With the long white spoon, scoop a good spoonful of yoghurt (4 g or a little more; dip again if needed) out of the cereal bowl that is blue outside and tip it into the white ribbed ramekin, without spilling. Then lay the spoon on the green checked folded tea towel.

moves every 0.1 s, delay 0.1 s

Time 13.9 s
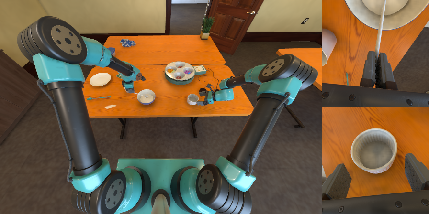C555 R579674392424557531538500593094 L446654394497600500513500401006

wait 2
R497502501
R494505502
R488509504
R484511506
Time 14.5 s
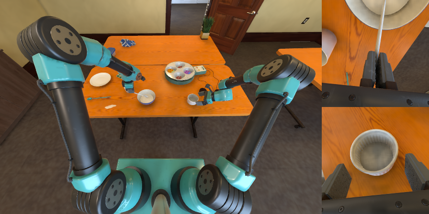C555 R577676393424557531538500593094 L446654394497600500513500401006

R484508506
R487504505
R488502504
R489501504
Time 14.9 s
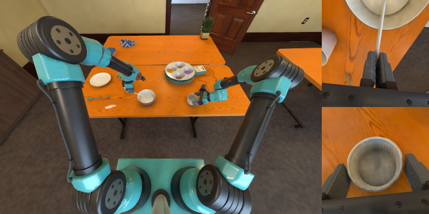C555 R571679395424557531538500593094 L446654394497600500513500401006

R491501503
R495500502
R498500501
hold
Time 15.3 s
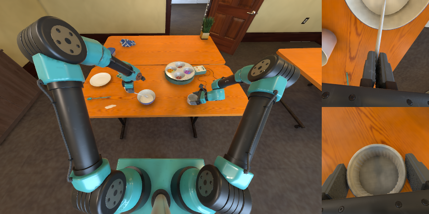C555 R567679397424557531538500593094 L446654394497600500513500401006

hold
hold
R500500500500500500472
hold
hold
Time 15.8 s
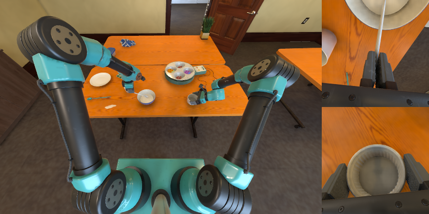C555 R567679397424557531538500593089 L446654394497600500513500401006

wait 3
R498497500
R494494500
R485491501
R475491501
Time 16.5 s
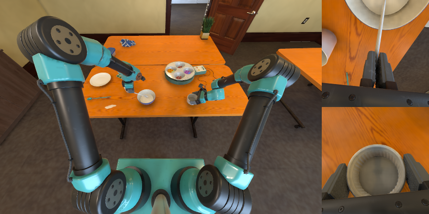C555 R566678397424557531538500593088 L446654394497600500513500401006

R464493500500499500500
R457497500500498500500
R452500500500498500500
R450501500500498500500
